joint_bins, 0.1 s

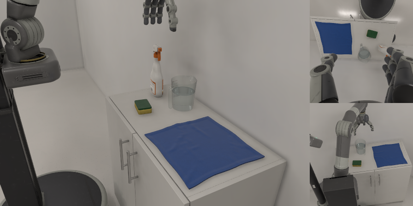R joints 37 17 15 86 -32 93 -140, 546 -229 420, 0 0 -100, 0 100 0, 142, tips 0 -84 177, 30 81 179, 0 81 179, -30 81 179. Torso joints 797. Camera 81 -1112 573, 39 80 -45, 90 -44 0

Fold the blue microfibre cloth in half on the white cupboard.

132 130 126 130 130 122 124 212 128 131 128 128 124 128 128 124 128 128 124 128 128
